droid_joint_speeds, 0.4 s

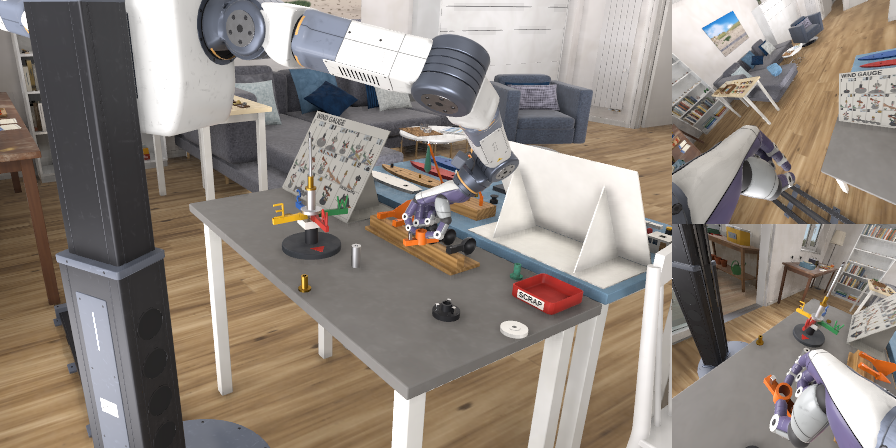R joints -1 81 -33 84 127 -73 -88, 292 -460 150, -37 10 -93, 27 96 0, 10, tips 18 29 107, 18 63 108, 7 45 63, -10 43 56, -22 41 51. L joints 49 102 -26 128 85 -75 57, 419 401 513, 5 -13 -99, -94 -35 0, 0, tips 15 -38 125, 16 -56 126, 6 -44 74, -10 -40 66, -22 -39 59. Torso joints 810. Base. Camera -752 -812 598, 82 44 -36, 47 -88 0

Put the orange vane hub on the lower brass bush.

[0.16, 0.06, 0.10, 0.49, -0.03, 0.43, 0.94, 1.00, 0.000, 0.000, 0.000, 0.000, 0.000, 0.000, 0.000, 0.000, 0.000, 0.000, 0.000, 0.000, 0.000, 0.000, 0.000, 0.00, 0.00, 0.00, 0.00, 0.00, 0.00, 0.00, 1.00, 0.000, 0.000, 0.000, 0.000, 0.000, 0.000, 0.000, 0.000, 0.000, 0.000, 0.000, 0.000, 0.000, 0.000, 0.000, 0.000, 0.000, 0.000, 0.000]
